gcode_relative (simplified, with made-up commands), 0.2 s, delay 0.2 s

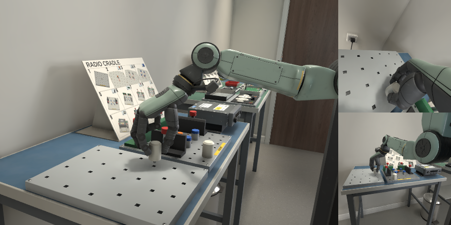R 463 -225 894, 0 0 -100, 96 -27 0, 24, tips 19 35 148, 31 77 150, 7 78 149, -13 49 72. Base. Camera 737 384 1157, -44 -87 -24, -90 44 5

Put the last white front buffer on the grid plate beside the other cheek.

G91 G1 X-43.5 Y-15.7 Z21.4 A-0.1 B-0.2 C-3.9 S9.4
M100 (ring) 0.0 0.8 -1.5
